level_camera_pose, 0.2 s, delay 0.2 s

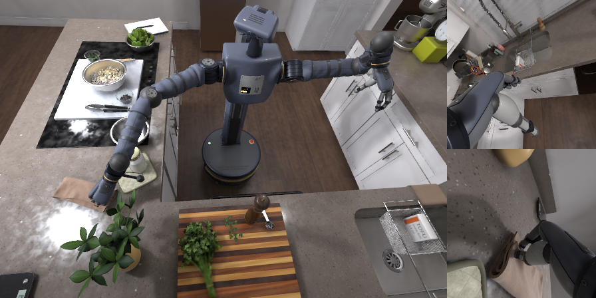R -453 936 297, -51 86 1, -16 -8 -98, 0, tips 15 38 126, 17 54 126, 6 44 67, -10 40 59, -21 40 54. L 664 620 666, 0 100 0, -50 0 87, 96, tips 15 12 123, 21 -106 124, 4 -106 125, -13 -107 122, -28 -104 102. Camera 965, 6 85 53, 100 -7 0
R387734324449586501484492402000t500500500i500500500m500500500r500500500l500500500 L666655416500600500450500587096t500500500i500500500m500500500r500500500l500500500

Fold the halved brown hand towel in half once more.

R386729324449586501484492402000t503527489i504474488m500501496r500501497l500501498
